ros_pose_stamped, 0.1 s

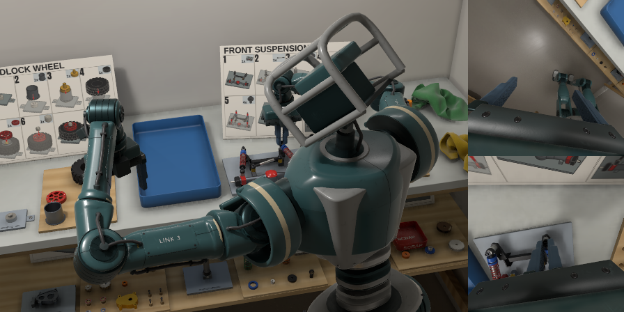R 533 -274 68, 0 0 -100, -42 -91 0, 9. L 339 372 308, 0 0 -100, 0 -100 0, 110. Base. Camera -733 849 1213, 65 -49 -58, -61 -79 -3
right_pose: {position: {x: 0.5328, y: -0.2737, z: 0.0677}, orientation: {x: -0.977, y: 0.214, z: -0.002, w: 0.000}}
right_gripper: {position: 0.0093}
left_pose: {position: {x: 0.3390, y: 0.3719, z: 0.3079}, orientation: {x: 1.000, y: 0.001, z: 0.000, w: 0.001}}
left_gripper: {position: 0.1100}
base: {forward: 0.0000, left: 0.0000, turn_left: 0.000}

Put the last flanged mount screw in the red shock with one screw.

right_pose: {position: {x: 0.5328, y: -0.2737, z: 0.0678}, orientation: {x: -0.977, y: 0.214, z: -0.002, w: 0.000}}
right_gripper: {position: 0.0243}
left_pose: {position: {x: 0.3389, y: 0.3718, z: 0.3082}, orientation: {x: 1.000, y: 0.001, z: 0.000, w: 0.000}}
base: {forward: -0.0001, left: -0.0001, turn_left: 0.000}
